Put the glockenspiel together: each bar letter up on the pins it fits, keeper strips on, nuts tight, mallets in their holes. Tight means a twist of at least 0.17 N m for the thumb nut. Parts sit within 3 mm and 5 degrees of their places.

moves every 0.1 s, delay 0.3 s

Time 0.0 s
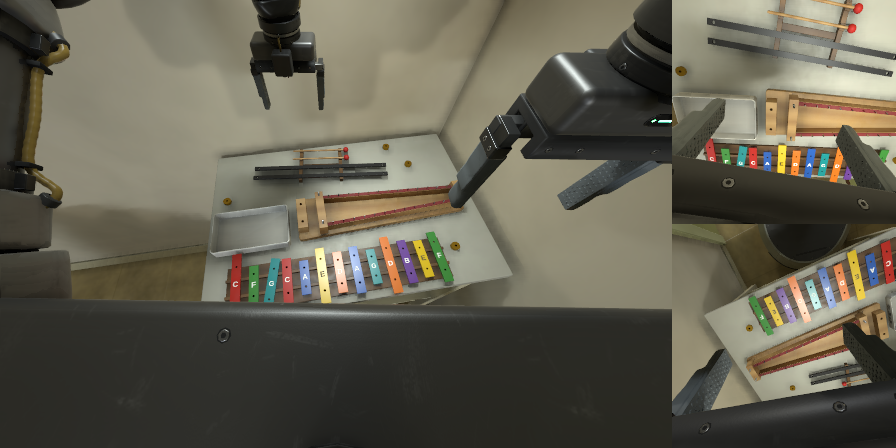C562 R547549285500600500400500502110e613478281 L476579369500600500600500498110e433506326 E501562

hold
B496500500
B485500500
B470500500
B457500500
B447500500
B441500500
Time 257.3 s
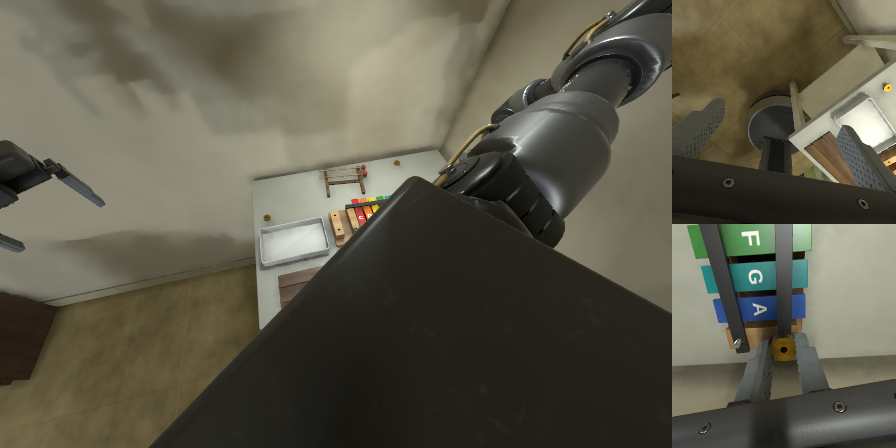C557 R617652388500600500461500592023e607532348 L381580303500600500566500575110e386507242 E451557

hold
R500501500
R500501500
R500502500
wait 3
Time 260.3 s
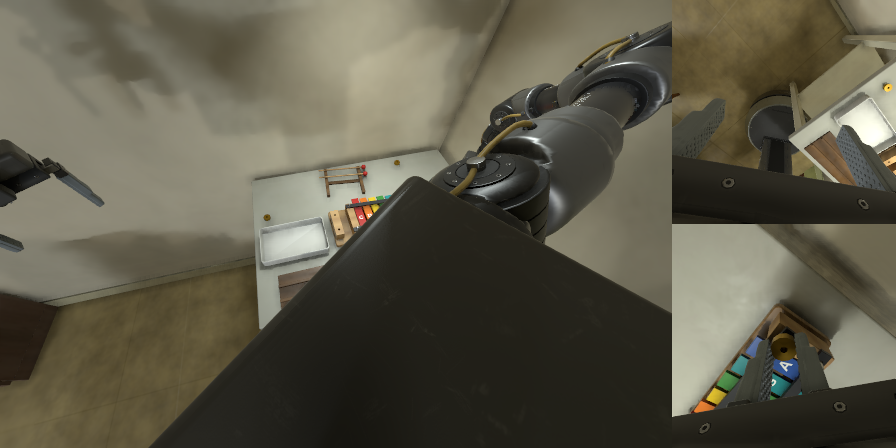C557 R617652388500600500588500452023e613539343 L381580303500600500566500575110e386507242 E451557

hold
hold
R499500500
R499499500500499500514
R499499500500499500508
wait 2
R500500500500488500500
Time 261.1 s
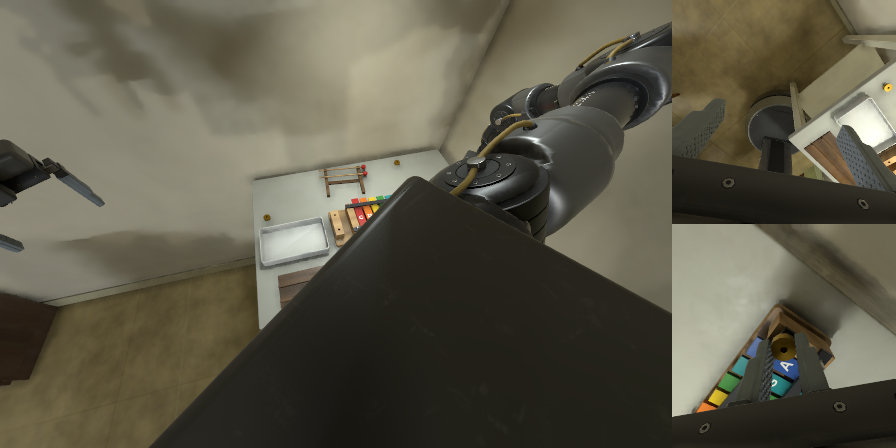C557 R617652388500600500588500452025e613539342 L381580303500600500566500575110e386507242 E451557

R500500500500466500500
R500500500500449500500e497496503
R500499500500443500500e497496503
R501499500500442500500e496496505
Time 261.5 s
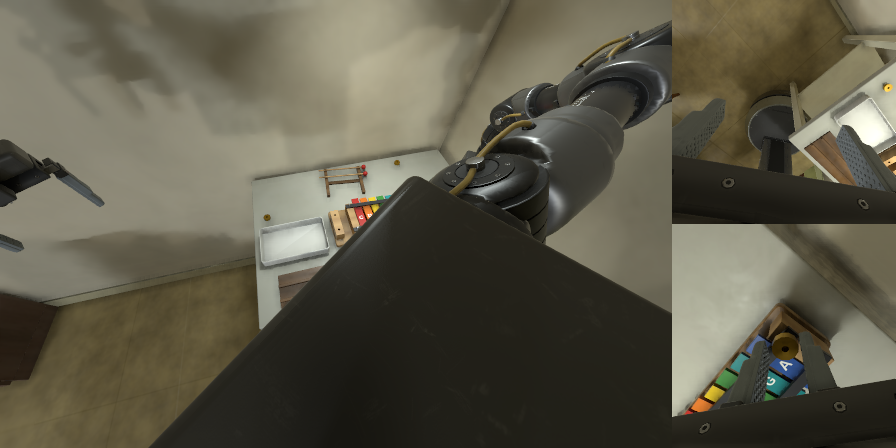C557 R617652388500600500593500463031e613539343 L381580303500600500566500575110e386507242 E451557

R501500500500442500500e495495506
R500501499500442500500e495495505
R499500500500441500500e495495505
R500499500500442500500e495495505
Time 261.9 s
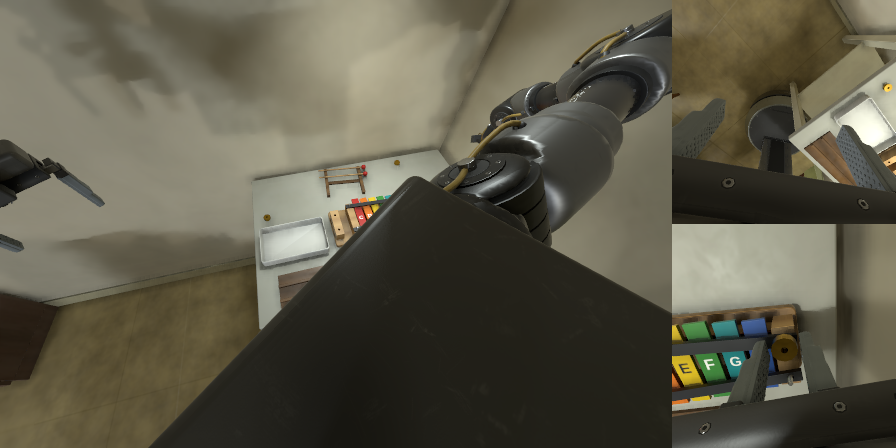C557 R617653388500600500591500541031e611537344 L381580303500600500566500575110e386507242 E451557

R500499500500442500500e495495505
R501500499500442500500e495496505
R500500500500442500500e495496504
R500500499500455500500
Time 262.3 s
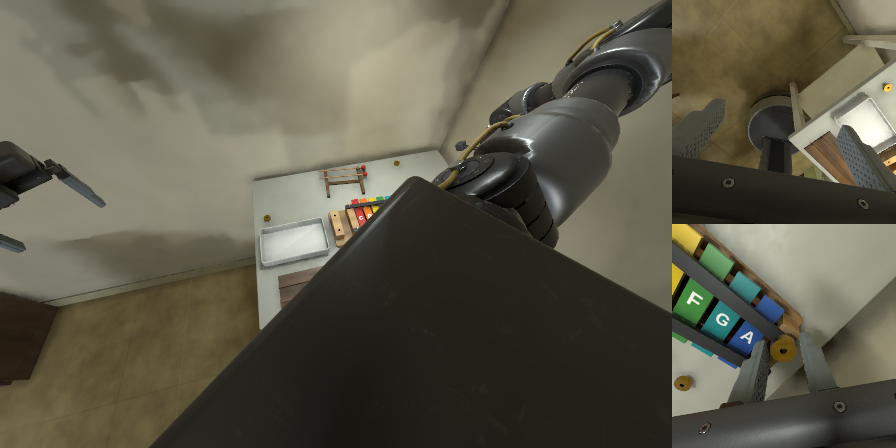C557 R617653388500600500531500595031e609535346 L381581303500600500566500575110e386507242 E451557

R500499500500477500500
R500499500500493500500
hold
hold
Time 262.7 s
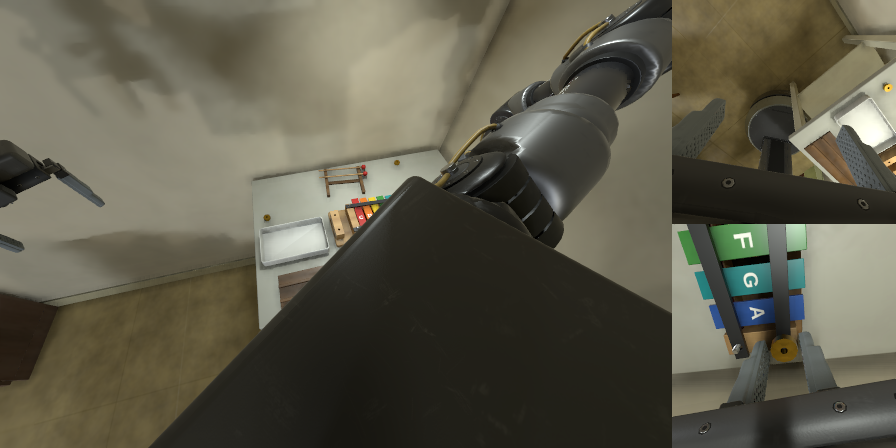C557 R617652388500600500462500593031e607533348 L381580303500600500566500575110e386507242 E451557

hold
R500500499500501500495
hold
R500499500500500500495
R500499500500500500495
R500500500500500500495
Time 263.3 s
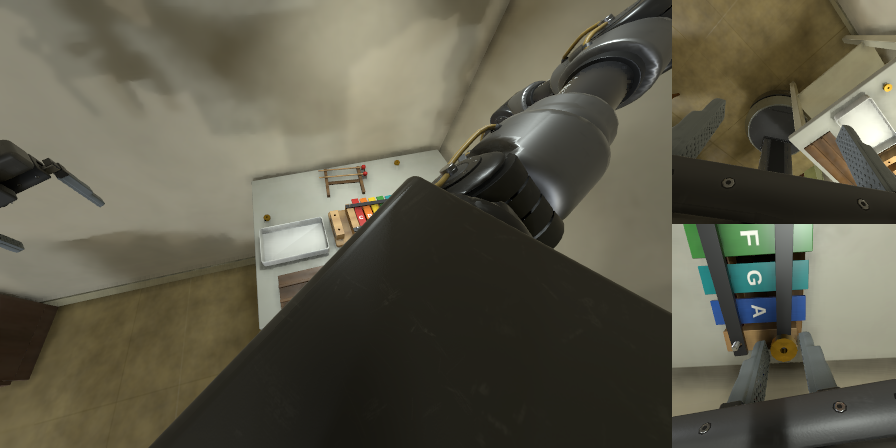C557 R617653388500600500460500592031e607533348 L381580303500600500566500575110e386507242 E451557

hold
R500500500500500500495
hold
R500500500500504500495
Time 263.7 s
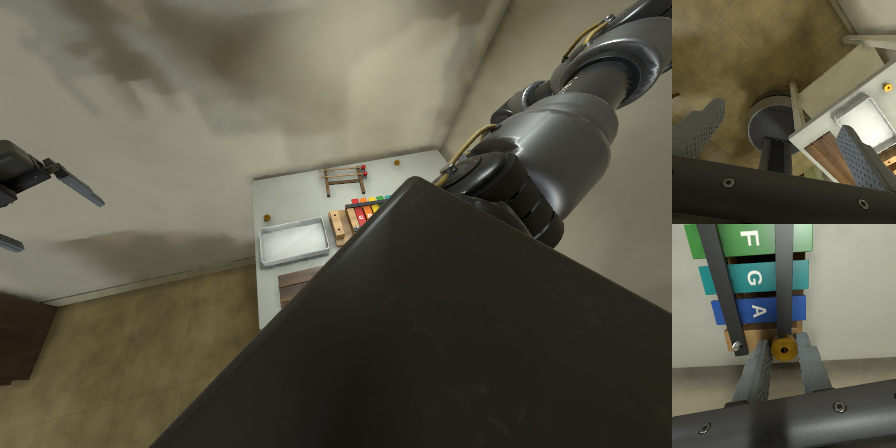C557 R617653388500600500460500592024e607533348 L381580303500600500566500575110e386507242 E451557

R500500499500523500500
R500500499500543500504
R500500500500555500500
R500500500500558500500
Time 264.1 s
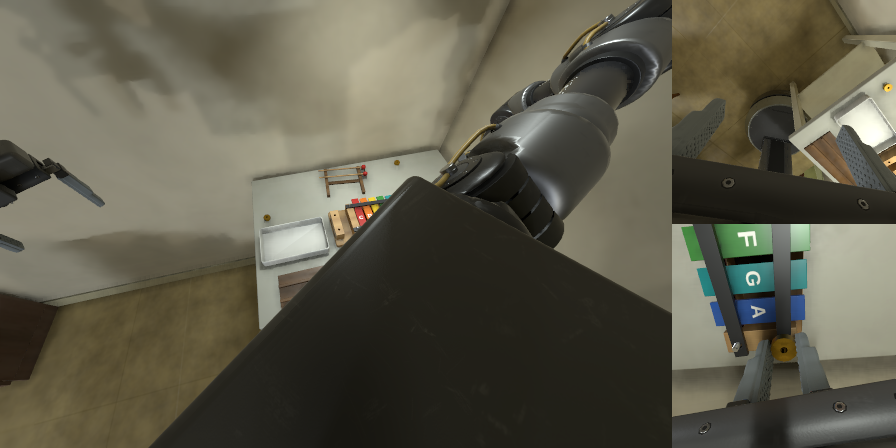C557 R617653388500600500465500594023e607533348 L381580303500600500566500575110e386507242 E451557

R500500500500558500500e506506494
R500500500500558500500e507506493
R500500500500557500500e506506494
R500500500500557500500e505505495
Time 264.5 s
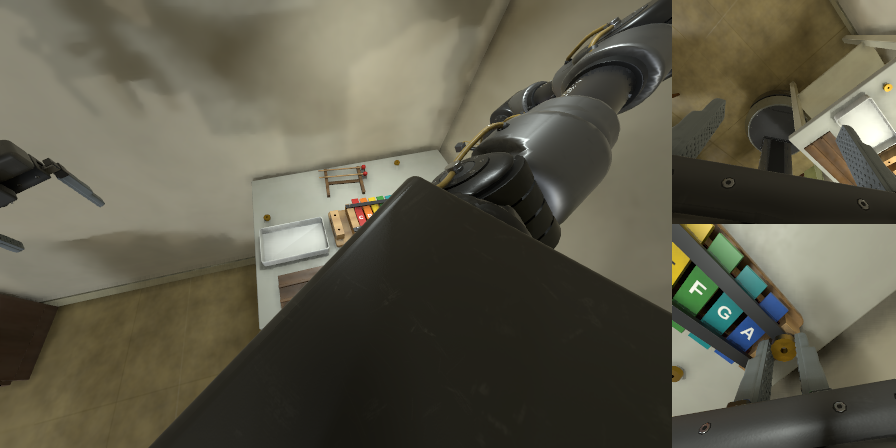C557 R617653388500600500541500591023e608534347 L381580303500600500566500575110e386507242 E451557

R500499500500558500500e505506495
R500499499500558500500
R500499499500558500500
R500499499500554500514
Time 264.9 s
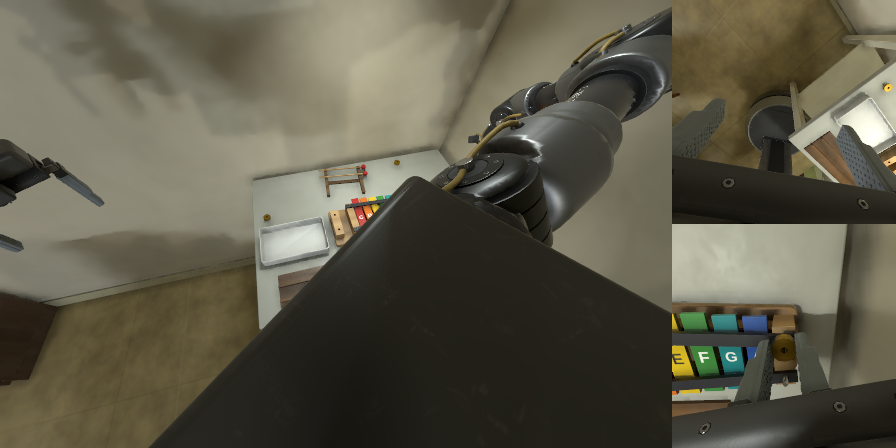C557 R617652388500600500595500532023e611537345 L381580303500600500566500575110e386507242 E451557

R499499499500535500508
R499499499500514500500
R500500500
hold
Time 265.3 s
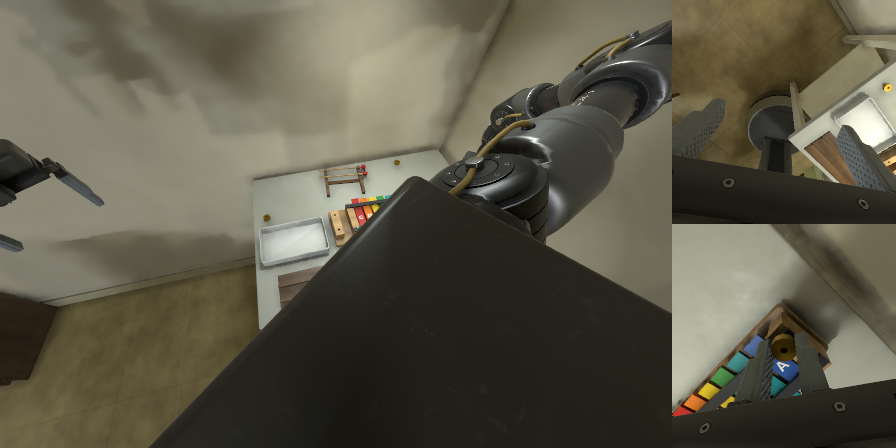C557 R617652388500600500590500457028e613538343 L381580303500600500566500575110e386507242 E451557

hold
R500500500500496500500
R500499499500477500500
R500499499500456500500e498496502
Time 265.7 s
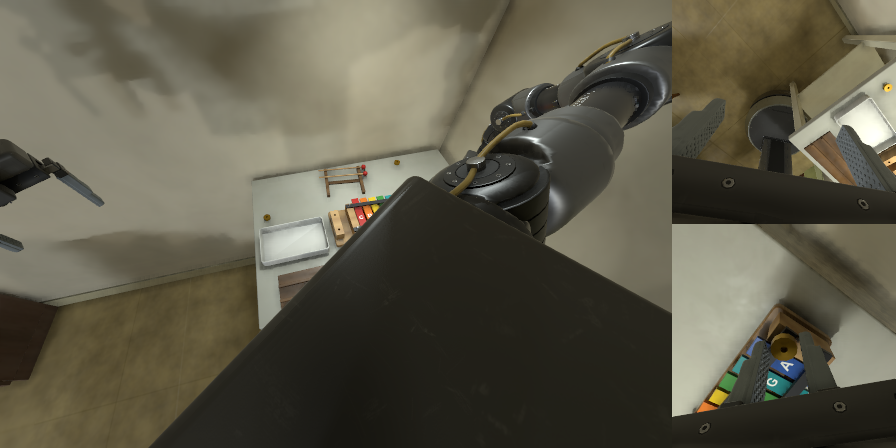C557 R617652388500600500588500452031e613539343 L381580303500600500566500575110e386507242 E451557

R500500500500444500500e497496503
R499500500500442500500e496495504
R500500499500442500500e495494505
R499500500500442500500e495494505
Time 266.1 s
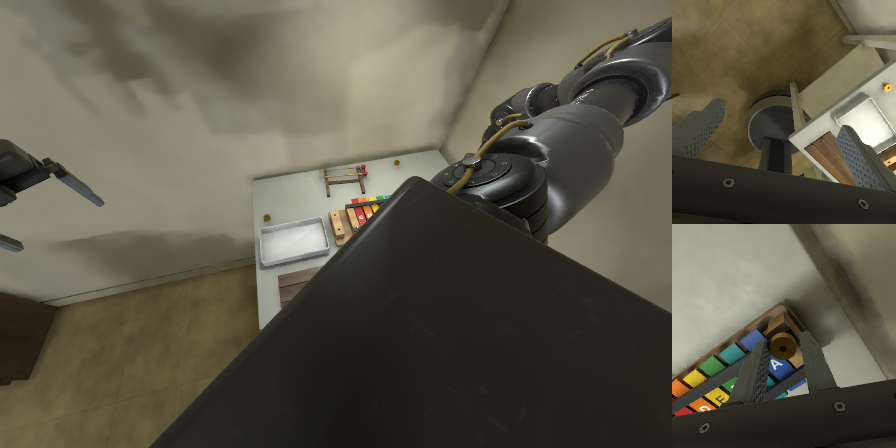C557 R617652388500600500600500490031e612538343 L381580303500600500566500575110e386507242 E451557

R499500500500442500500e495495505
R499500500500442500500e495495505
R500499500500443500500e495495505
R501499500500443500500e495495505
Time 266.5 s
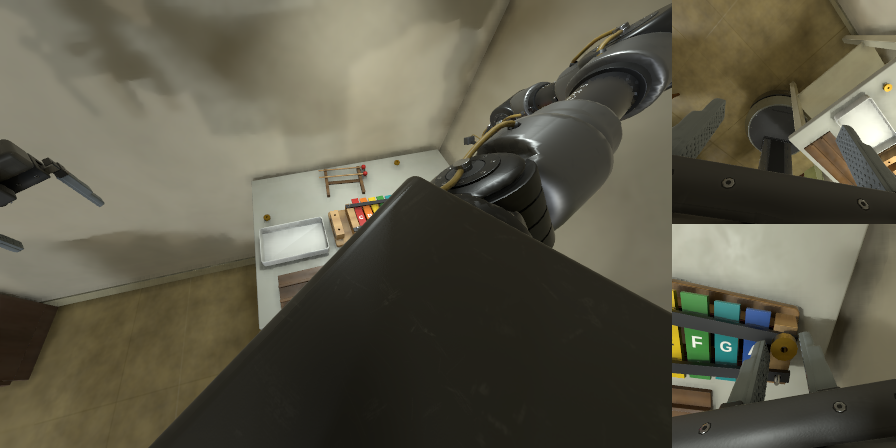C557 R617653388500600500574500567031e610536345 L381580303500600500566500575110e386507242 E451557

R500499500500442500500e495496505
R500500499500446500500
R500500500500465500500
hold
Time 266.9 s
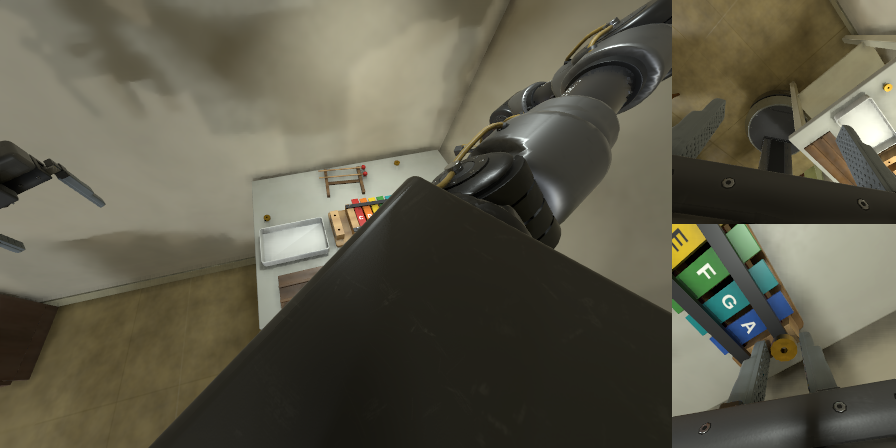C557 R617653388500600500501500600031e608534347 L381580303500600500566500575110e386507242 E451557

hold
R500499499500500500495
hold
R500500500500500500495
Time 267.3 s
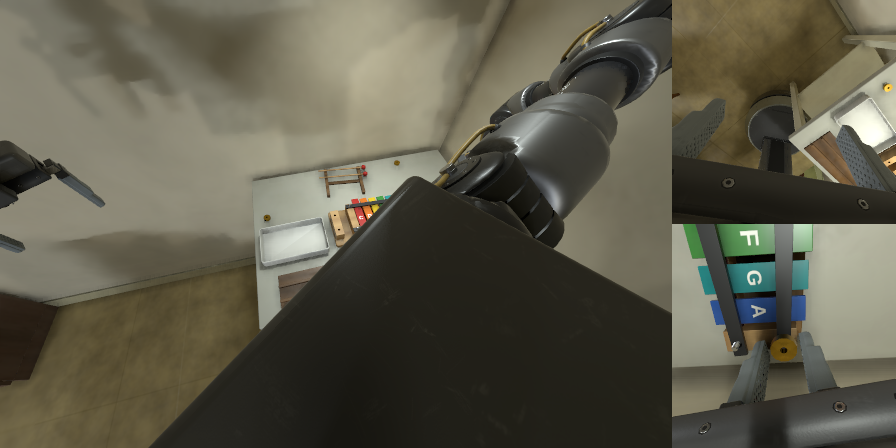C557 R617653388500600500460500592031e607533349 L381580303500600500566500575110e386507242 E451557

R500500500500501500495
hold
R500499500500500500495
R500500500500500500495
hold
